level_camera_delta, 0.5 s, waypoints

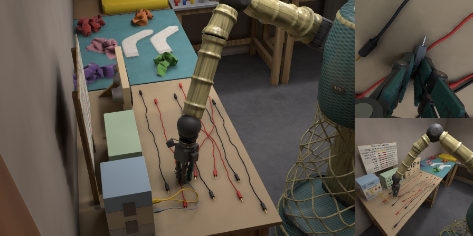R -12 1173 1221, -10 99 -9, 71 13 69, 13. Base. Camera 1193, -2 59 81, 100 3 0

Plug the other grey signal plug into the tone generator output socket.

R510463481508488493487 B500500500
